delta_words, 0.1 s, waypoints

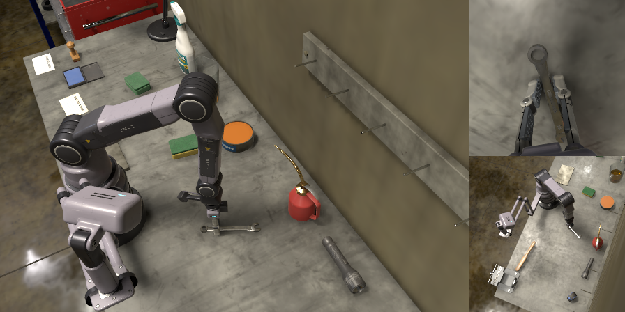R -126 1111 728, 0 100 0, 0 0 100, 17. Camera 1129, -5 75 66, 100 7 0

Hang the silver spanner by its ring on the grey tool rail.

R right 0 close 17
